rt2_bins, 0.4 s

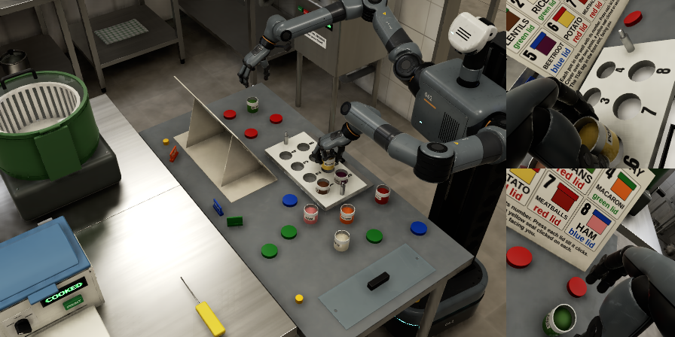R 497 -605 143, 0 0 -100, 100 0 0, 70, tips 17 3 124, 28 90 124, 6 90 125, -13 40 67. L 437 -154 71, 1 0 -100, -88 47 -1, 38, tips 16 -20 124, 26 -74 125, 6 -74 125, -14 -43 56. Base. Camera 1240 1019 1349, -29 -67 -68, -90 43 -3

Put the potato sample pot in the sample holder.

0 128 128 128 128 128 128 69 128 128 128 128 128 128 128 128 128 128 128 128 128 129 122 128 128 128 194 128 128 128 128 128 128 128 128 128 128 128 128 128 128 128
